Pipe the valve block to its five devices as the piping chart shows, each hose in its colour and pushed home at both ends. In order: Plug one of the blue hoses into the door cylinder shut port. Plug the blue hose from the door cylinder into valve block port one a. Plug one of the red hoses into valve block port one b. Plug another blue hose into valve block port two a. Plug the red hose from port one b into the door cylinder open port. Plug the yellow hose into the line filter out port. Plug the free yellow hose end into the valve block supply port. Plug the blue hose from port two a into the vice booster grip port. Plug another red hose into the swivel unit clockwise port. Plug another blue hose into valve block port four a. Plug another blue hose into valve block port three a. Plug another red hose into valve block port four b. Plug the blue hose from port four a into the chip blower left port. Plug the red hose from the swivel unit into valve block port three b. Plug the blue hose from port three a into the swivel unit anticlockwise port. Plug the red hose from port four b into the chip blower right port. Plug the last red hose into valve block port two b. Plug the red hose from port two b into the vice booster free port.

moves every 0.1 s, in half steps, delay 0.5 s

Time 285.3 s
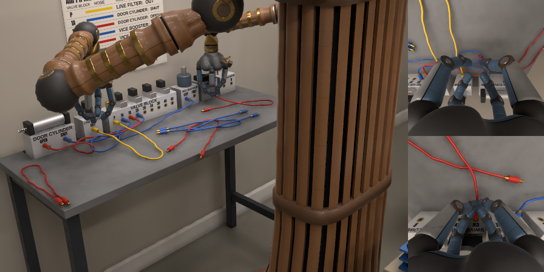C524 R504679782501600499400501504000t500495678i511505680m501513675r488500675e601585753 L402655658497600503496503400033t500526679i526500679m500473679r473500679e408597552

R503498503512500510500
R499496504507500506500t500523484i462496471m499475482r526500482
R494496507t500525481i458496466m498472478r529500478
R491494508m498472479
R491494510
R490494512
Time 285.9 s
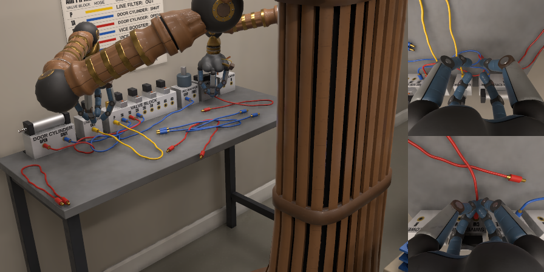C524 R504680782495600505400495504000t500495678i511504680m501512674r488500675e606586753 L402655658497600503496503400033t500526679i526500679m500473679r473500679e408597552

R491494510
R493494510
Rt500526481
hold
hold
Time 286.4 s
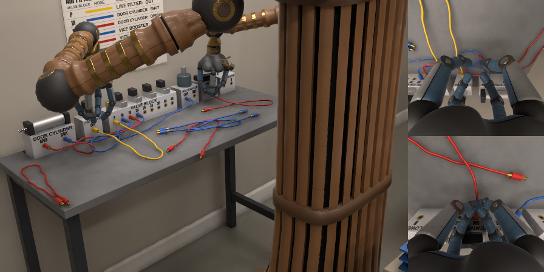C524 R503680783494600506400494503000t500495678i511504680m502511674r488500675e606587752 L402655658497600503496503400033t500526679i526500679m500473679r473500679e408597552

R499494504t500522483i462496470m498476481r525501481
R504494499t500504494i482496485m498490493r510501493
Rt500486500i507496497m499508502r493501502
R502490499t500481501i514496499m499515504r486501504e499492502
R509474492500500500500t500481502i515498500m498517505e503482505
R518460480497502497500t500489502i511500502m499511504r490501504
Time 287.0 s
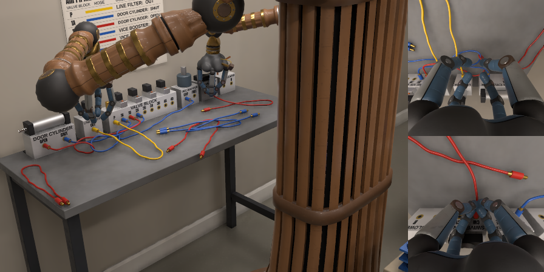C524 R503680783495600506400495503000t500495678i512504680m502511674r488499674e605587752 L402655658497600503496503400033t500526679i526500679m500473679r473500679e408597553

R532456464493508494500t500497501i504500501m500503501r496500501
R544458451492518493500
R548468445493534496500t500501500m500499500e537496496
R545482447496546499500t500501500m500499500e540504493
R543490448500550500500
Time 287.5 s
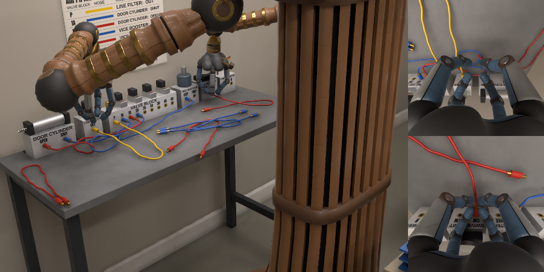C524 R504676782494600506400494504032t500474678i525500678m500526678r476500678e608583753 L402655659497600503496503400033t500526679i526500679m500473679r473500679e408597552

R541494448502552501500
R540494451502552501500
R539496453502554499500
R537496453502554499500e527520485
R536494450502552499500e523518486
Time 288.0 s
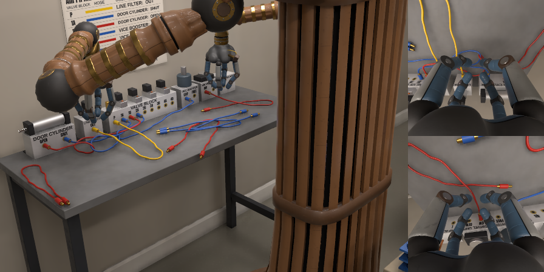C524 R514668771498600503404497528034t500473679i527500679m500527679r473500679e618582752 L402655658497600503496503400033t500526679i526500679m500473679r473500679e408597552

R540494451502552499500e524526482
R540496451504552499500e522528482
R540498451505554497500
R540498451503554497500
R535498452501550496500
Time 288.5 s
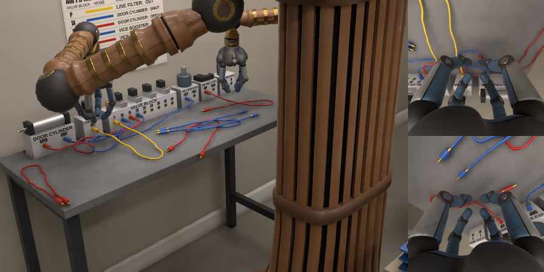C524 R525667757500600507430495571033t500474679i527500679m500526679r473500679e629588747 L402655658497600503496503400033t500526679i526500679m500473679r473500679e408597552

R534498456501548496500e507510492
R530498463503542497500e506480508
R526498470503534497500e504468514
R520498477501524498500e500472513
R513498483499516498500e499480510
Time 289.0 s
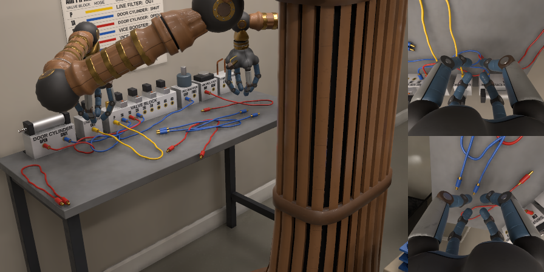C524 R536666744504599510474492596033t500474679i527500679m500526679r473500679e637597741 L402655658497600503496503400033t500526679i526500679m500473679r473500679e408597552

R509498492498510499500e496490505
R503498497e498498501
hold
hold
R495518494497498503500
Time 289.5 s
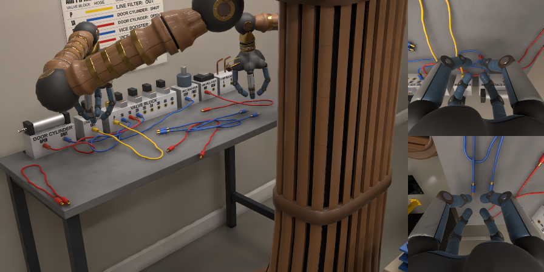C524 R543665735510599509509490599033t500474679i527500679m500526679r473500679e640594741 L402655658497600503496503400033t500526679i526500679m500473679r473500679e408597552

R491540489494498507500
R487558488493498510500
R487568488492500514500
R490566491492500512500e512536474
R493556494495498509500e507524483
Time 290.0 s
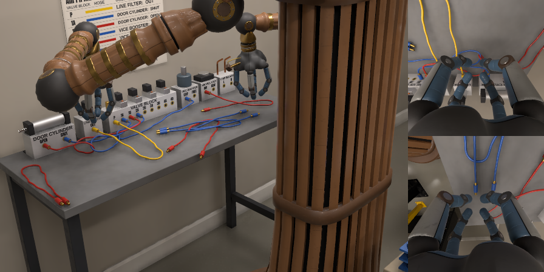C524 R544665734511599508513490599033t500474679i527500679m500526679r473500679e640592742 L402655659497600503496503400033t500526679i526500679m500473679r473500679e408597552

R497542497
R499530498
R501514498
hold
hold
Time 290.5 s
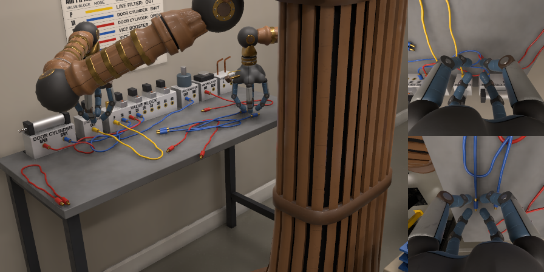C524 R541681731502600501513499599033t500474679i527500679m500526679r473500679e643602736 L402655659497600503496503400033t500526679i526500679m500473679r473500679e408597552

R502504499
Rr501500500
Rr500500501
Rt500504500i495500500m500495500r504500500
Rr505500500
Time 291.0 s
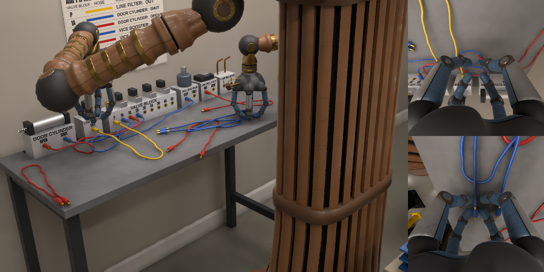C524 R540688731500600500512500599032t500475679i526500679m500526679r473500679e644605734 L402655658497600503496503400033t500526679i526500679m500473679r473500679e408597552

Rt500505500i495500500m500495500r505500500
Rt500504500i495500500m500495500r505500500
Rt500504500i495500500m500501500r499500500
Rt500504500i495500500
Rt500504500i495500500m499502500
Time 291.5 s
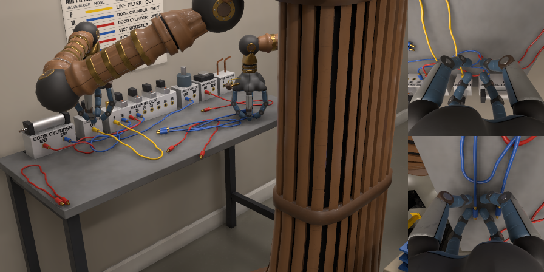C524 R540687731500600500512500599030t500475679i526500679m500525679r474500679e644605734 L402655658497600503496503400033t500526679i526500679m500473679r473500679e408597553

Rt500504500i496500500
Rt500504500i495499500
Rt500505500i495499500
Rt500505500i499499500
Rt500506499
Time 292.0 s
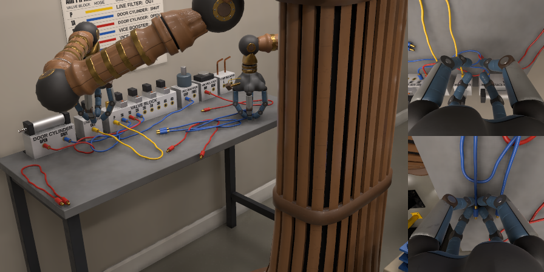C524 R540688731500600500512500599019t500483678i517500679m501522679r478500679e643605734 L402655658497600503496503400033t500526679i526500679m500473679r473500679e408597553

Rt500503499i497498499m500499500r501500500
Rt500513492i480497489m500483491r517500492
R503500503t500523485i466497478m500469481r530500482
R504488501t500528479i460497468m499463473r536501474
R502470499t500526481i462496471m498474481r525502481
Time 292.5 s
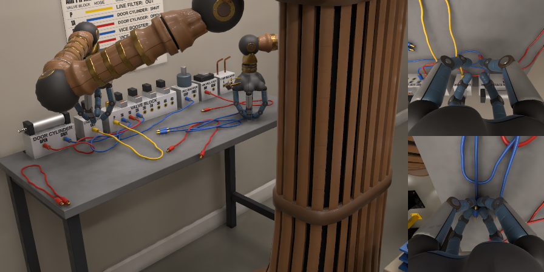C524 R540687731499600500512500599016t500487680i515502680m500523679r477500679e644605734 L402655658497600503496503400033t500526679i526500679m500473679r473500679e408597552

R501456496t500520486i469496479m497482488r517502489
R501456496t500515491i477496486m498489494r509502495
R501462498t500510494i483496491m498495498r503502498e497482511
R501476498t500506496i489496494m498501501r498502501e495486511
R501490498t500506497i490497496m498502502r497502502
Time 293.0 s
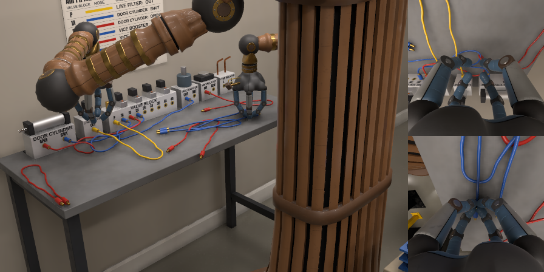C524 R540687731500600500512500599001t500491679i513504679m503511673r489498673e644605734 L402655659497600503496503400033t500526679i526500679m500473679r473500679e408597553

Rt500506497i490497495m498502501
hold
Rt500507496i489497494m499498499r500502500
Rt500508495i487497493m499497498r502501499
Rt500509495i486497493m499496498r503501499
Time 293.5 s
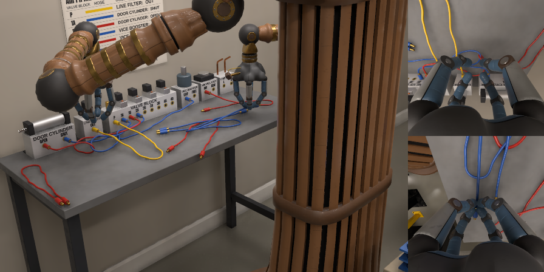C524 R540677731500600500512500599003t500490679i513503679m502512674r488498674e644601736 L402655658497600503496503400033t500526679i526500679m500473679r473500679e408597552

R492498498501494498500i485496492m499495497r504502498
R480498496503486497500t500510494i484496491m499494497r505502498
R466498496506476495500t500511494i483497490m499492496r505502497
R454498494509466492500t500512493i482497489m499491495r506502496
R445496494511460491500t500513493i481496489m499490495r507502496
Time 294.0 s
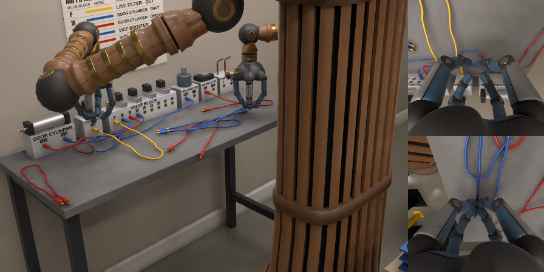C524 R540677731500600500512500599005t500490679i513504680m501514675r486498675e644601736 L402655658497600503496503400033t500526679i526500679m500473679r473500679e408597552

R443496493511458491500t500513492i480496488m499490494r508502495e411472540
R445494494512458493500t500514491i478496487m498489493r509502494e415470533
R446494492512458495500t500513492i480496488m498490494r508502495e419474526
R444496492511458497500t500509495i486496492m498496498r502502499e425476521
R444500492511456497500t500506497i490496495m498500500r498502501e428478516
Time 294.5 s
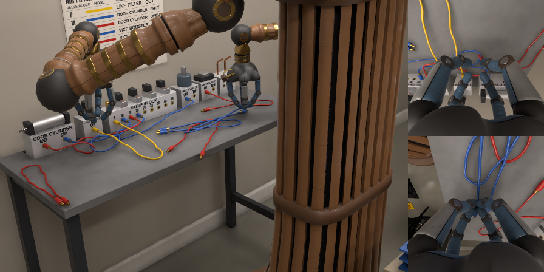C524 R533676730504600504494496600004t500490679i513504679m501514675r487498674e633598742 L402655659497600503496503400033t500526679i526500679m500473679r473500679e408597553

R445498494511456499500e435474514
R447498495508456500500
R445498494508456500500r500501500
R445496494508458502500t500508496i488496494m499497499r502501500
R445496494506458502500t500508495i487496493m499496498r503501499
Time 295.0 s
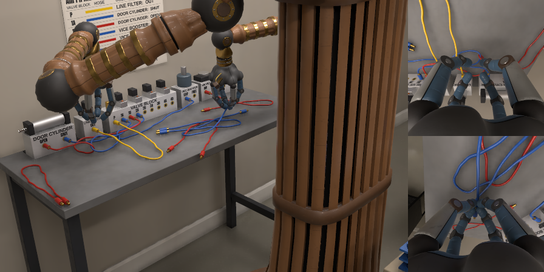C524 R517676729506598518455487588003t500490679i512504679m501513675r487498674e610591750 L402655658497600503496503400033t500526679i526500679m500473679r473500679e408597552

R445498494506456502500t500509494i485496492m499495497r504501498e457472506
R445500494503456503500t500510494i484496491m499493496r505501497
R445498496503458503500t500511494i483496491m499492496r506501497
R446498500501460502500t500512494i482496490m499491496r507502497
R444502506499462502500t500513493i481496489m499491495r508502496
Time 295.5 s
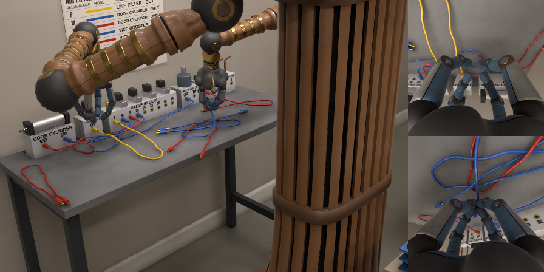C524 R501675728498596527423481561005t500490680i513504680m501514676r486499675e595584753 L402655658497600503496503400033t500526679i526500679m500473679r473500679e408597552

R443504514498468499500t500514492i480496488m499489494r509502495e467486498
R444506521496474499500t500515491i478495487m499488493r510501494e463486497
R448508526493480496500i477495486m499487492r511502493e464490495
R455510532491488495500i478495487m499488493r510502494e462496493
R465508531491494495500t500511494i484495491m499493496r504502498e467500492
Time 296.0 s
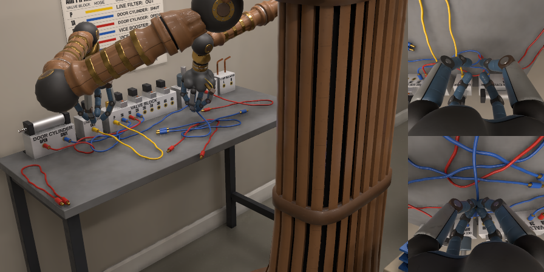C524 R485676727486595527405479524004t500490680i512504680m501513676r487498675e584578754 L402655658497600503496503400033t500526679i526500679m500473679r473500679e408597552

R475506526493498496500t500507497i490495495m499499500r499502501
R487502515497500497500
R498500506498500499500t500507496i489495494m499498499r500501500
Rt500508495i488495494m499497498r502501499
Rt500509495i486495493m500495498r503501499
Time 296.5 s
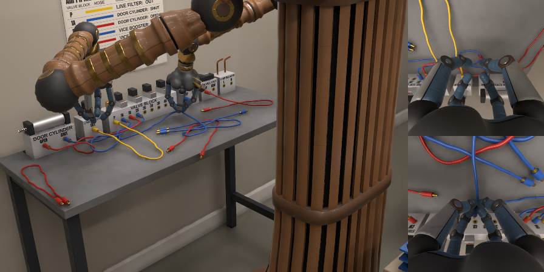C524 R469678734484597518401483503003t500491680i512505680m501513676r488498675e574575753 L402655658497600503496503400033t500526679i526500679m500473679r473500679e408597552

Ri485495492m500494497r504501498
R502498499t500511494i484495491m500493496r505501497
R502496501500498500500i483496491m499492496r506501497
R501492504500494500500t500512493i482495490m499491495r507501496
R502490509500490500500t500513492i481495489m499490494r508501495
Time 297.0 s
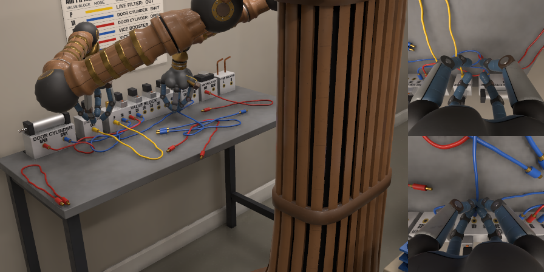C524 R465679737487598514401486503004t500490680i512505680m500514676r486499676e571575752 L402655658497600503496503400033t500526679i526500679m500473679r473500679e408597552

R499492510500490500500t500514492i480496488m499489494r509501495
R497494510500494500500t500515491i479496487m499488493r510502494
R496498507i477495487m499487493r511502494
R496502507
R496504505i477495486m499487492
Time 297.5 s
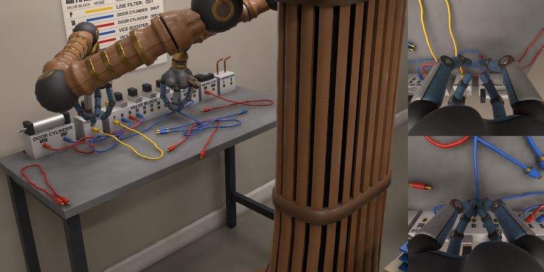C524 R465679738486598514401486501004t500491680i512504680m501514676r487499675e571575752 L402655658497600503496503400033t500526679i526500679m500473679r473500679e408597552

R498502506t500516491
R498502506
R496502505
R496500505m499487492r511502493
R498498506
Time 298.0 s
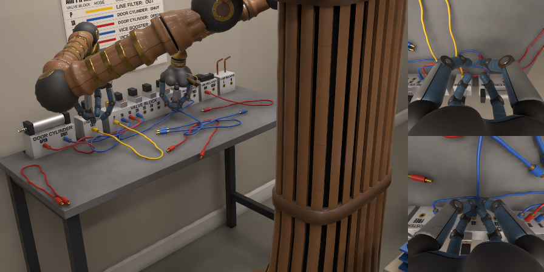C524 R464678740486598513401486496003t500491680i512504680m501513676r487498675e571574752 L402655658497600503496503400033t500526679i526500679m500473679r473500679e408597552

R499498504
R499498504
R501498504501500502500t500517489i475495484m499485490r513502492
Rt500520487i471495481m499481488r517502489
Rt500523485i467495477m499478485r520502486
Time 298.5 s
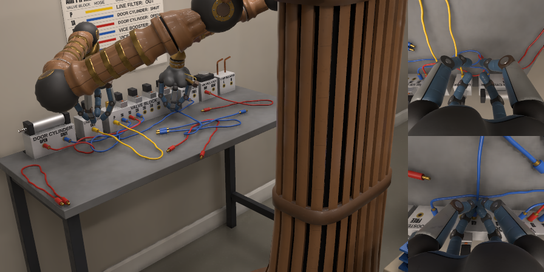C524 R463679742486598513401486496003t500491680i512505680m501513676r488498675e570575752 L402655658497600503496503400033t500526679i526500679m500473679r473500679e408597552

Rt500525483i464495474m499474482r524502484
Rt500526482i462495472m499473480r525502482
R503498505503500503500
R504500507505500506500t500523485i467495477m499477485r520502487
R502500509505500506500t500519488i472495482m499483489r515502491
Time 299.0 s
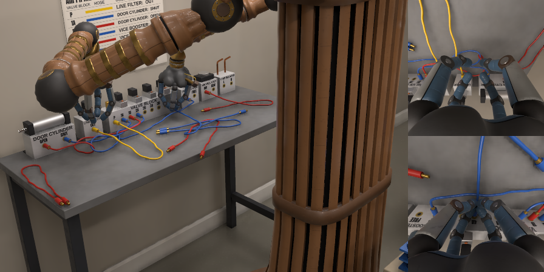C524 R462679743485598513401486495002t500491680i512505680m501513676r488498675e570575752 L402655658497600503496503400033t500526679i526500679m500473679r473500679e408597552

R500498508t500515491i478496487m499488493r509502494
R497496510t500511494i483496491m499494497r504502498
R495494511t500508496i488496494m499498499r500502500e488494498
R493494510
R492496512i487496493
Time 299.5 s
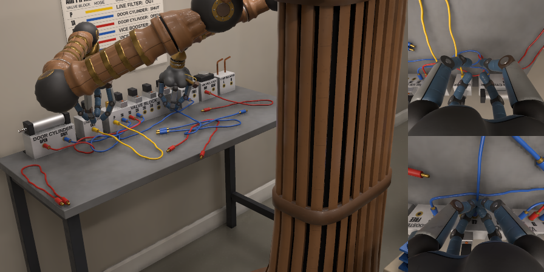C524 R462679743483597515401484495002t500491680i512504680m501512676r489498675e571576752 L402655658497600503496503400033t500526679i526500679m500473679r473500679e408597552

R493496515t500511494i486496492m498496497r503502498
R493496515i484496492m499494497r504502498
Rt500512493i483496490m499493496r505502497
Rt500513493i482496490m498492496r506503497
Rt500514492i481496489m498491495r507503496
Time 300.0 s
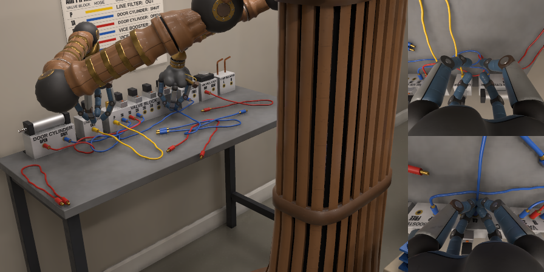C524 R462679744483597515402483495004t500490681i512504681m502513676r487498676e570575752 L402655658497600503496503400033t500526679i526500679m500473679r473500679e408597552

Rt500515492i480496488m498490495r508503496
Rt500516491i479496487m498489494r510503495
Ri477496486m498488493r511503494
R498498508i478496486
R503498503t500508494i487496491m498495496r504503497
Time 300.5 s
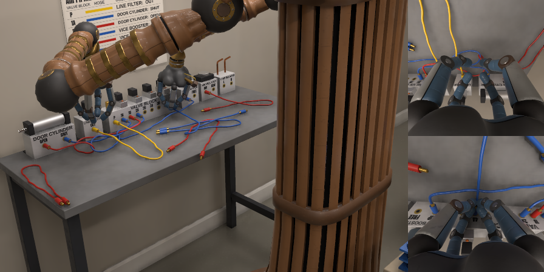C524 R461679745483597515402484495004t500490681i512504681m502513676r487497675e570575752 L402655658497600503496503400033t500526679i526500679m500473679r473500679e408597552

R509498498t500493498i503496496m498506501r493503501
Rt500485499i513496498m499512502r487502503
R507492498t500482501i514496499m499512503r487502504
R511474491497500495500t500489500i514497501m498511503r489502504
R516458482493500489500t500497499i506499501m499504501r496500501
R520450468485494481500t500501499i501500500r499500500
R521454452478484475500e466470496
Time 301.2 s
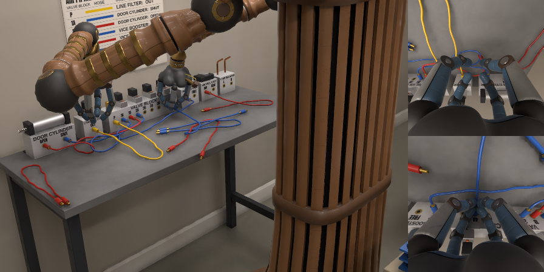C524 R461679745482597516402483495010t500486679i515503679m501515676r485499675e570575752 L401655658497600503496503400033t500526679i526500679m500473679r473500679e408597552

R507466443484466483500t500501500i499501500e464476493
R493478439494450492500
R487486438500444500500
R485490439501444504500
R482494440502444507500e477494493
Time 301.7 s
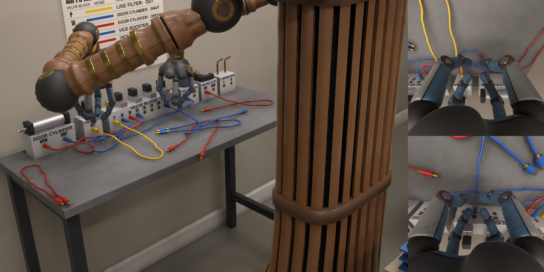C524 R465670739492599508401493492034t500473679i527499679m500527679r473500679e570571753 L402655658497600503496503400033t500526679i526500679m500473679r473500679e408597552

R482496442502442507500
R484496443500444506500
R483496445498448508500
R485496452498454506500e481504492
R489498461498462506500e481502492
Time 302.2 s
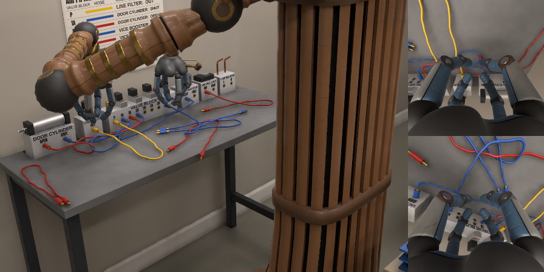C524 R462666723494600502415496447033t500474679i527500679m500527679r473500679e563566751 L402655658497600503496503400033t500526679i526500679m500473679r473500679e408597552

R494498473499474504500e487504494
R497498482498484501500e491506495
R500498492498492501500
hold
hold
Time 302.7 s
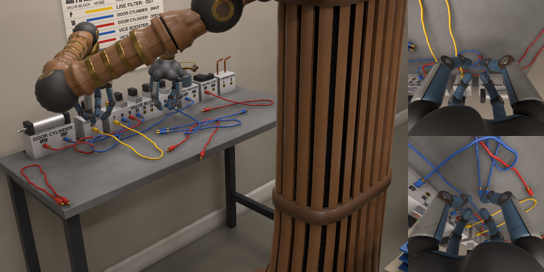C524 R457665708488599497451492413033t500474679i527500679m500527679r473500679e558566750 L402655658497600503496503400033t500526679i526500679m500473679r473500679e408597552

R502498499
R504502499
R513516504503500497500
R524532509504502493500
R532546512503504489500
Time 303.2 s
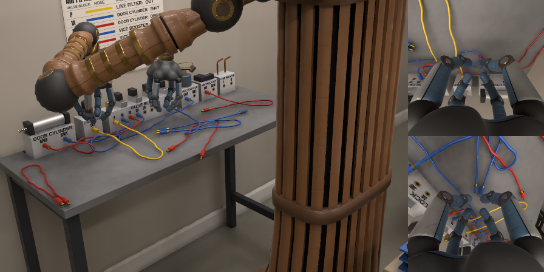C524 R456665705487599495461490408033t500474679i527500679m500527679r473500679e557566749 L402655658497600503496503400033t500526679i526500679m500473679r473500679e408597552

R538556513504504487500e488518492
R534556510506504487500
R527550508505504489500
R517546505
R506538502
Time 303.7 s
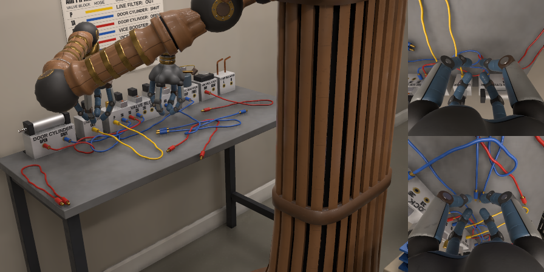C524 R459670706491600497460493409033t500474679i527500679m500527679r473500679e556567749 L402655658497600503496503400033t500526679i526500679m500473679r473500679e408597552

R494524505500502500500
R488510511500506500500
R488502519502508501500
R493500525501508502500
R498500514499508502500e498500499
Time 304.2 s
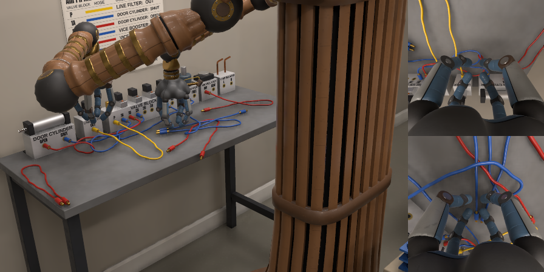C524 R466685709500600500457500410033t500474679i527500679m500527679r473500679e554573747 L402655658497600503496503400033t500526679i526500679m500473679r473500679e408597552

R503500503500508500500
hold
R502500499500502500500
hold
R504500499
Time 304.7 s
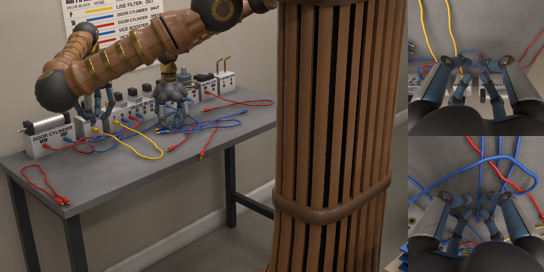C524 R463687713500600500451500413033t500474679i527500679m500526679r474500679e553576746 L402655658497600503496503400033t500526679i526500679m500473679r473500679e408597552

R502500499
R497500495
R490500493
R486500490m501500500
R484500489
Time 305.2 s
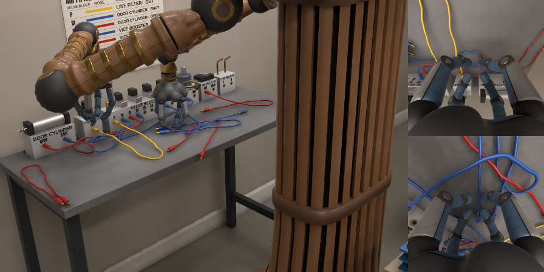C524 R463687713500600500449500414033t500474679i527500679m500526679r474500679e553575746 L402655658497600503496503400033t500526679i526500679m500473679r473500679e408597552

R486500490
R490500493500498500500t500499500
Rt500499501m499500501
Rr499500501
hold
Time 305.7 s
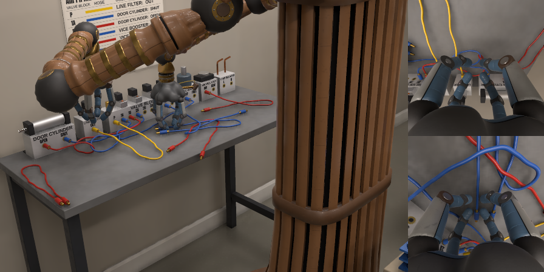C524 R460687711500600500449500414033t500474679i527500679m500526679r474500679e551576745 L402655658497600503496503400033t500526679i526500679m500473679r473500679e408597552

Rm499501500
hold
Rt500504500i497500500m500496500r504500500
Rt500506500i495500500m500495500r506500500
Rt500506499m500494499
Rt500506500i495500500m500494500r506500500
